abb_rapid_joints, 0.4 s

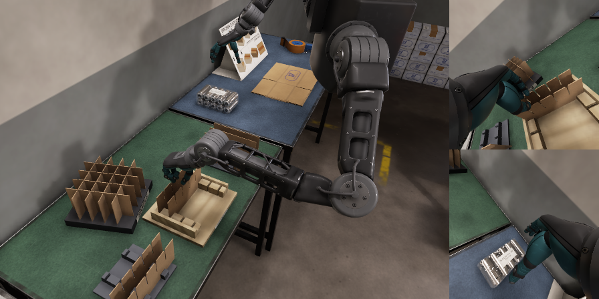R joints 1 118 -38 138 26 -28 89, 374 -390 1047, 0 0 -100, 100 0 0, 96, tips 15 -12 123, 21 106 124, 4 106 125, -13 107 122. L joints -1 49 -13 114 45 -54 3, 494 291 960, 7 -3 -100, -91 40 -8, 13, tips 14 -33 124, 23 -61 125, 6 -61 125, -10 -40 66. Torso joints 481. Camera 353 1003 1678, 0 -77 -64, -100 -3 3
T_ROB_R: MoveAbsJ [0.9,118.4,-37.7,138.2,26.0,-27.5,89.2], vmax, fine, tool0;
T_ROB_R: g_MoveTo 96.0;
T_ROB_R: Set_thumb [14.9,-11.9,123.1];
T_ROB_R: Set_index [21.1,105.6,124.2];
T_ROB_R: Set_middle [3.9,106.2,125.3];
T_ROB_R: Set_ring [-12.6,106.7,121.6];
T_ROB_L: MoveAbsJ [-1.3,48.7,-12.8,114.0,44.9,-54.1,3.3], vmax, fine, tool0;
T_ROB_L: g_MoveTo 13.3;
T_ROB_L: Set_thumb [14.5,-32.7,124.1];
T_ROB_L: Set_index [23.3,-60.8,125.2];
T_ROB_L: Set_middle [6.0,-61.4,124.8];
T_ROB_L: Set_ring [-9.9,-40.1,65.8];
Set_torso [480.6];

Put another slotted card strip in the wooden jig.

T_ROB_R: MoveAbsJ [0.9,118.5,-37.6,138.3,26.1,-27.5,89.2], vmax, fine, tool0;
T_ROB_L: MoveAbsJ [2.4,54.6,-9.5,101.6,61.4,-52.3,-11.0], vmax, fine, tool0;
T_ROB_L: g_MoveTo 13.7;
T_ROB_L: Set_thumb [14.4,-32.8,124.1];
T_ROB_L: Set_ring [-9.9,-40.1,65.9];
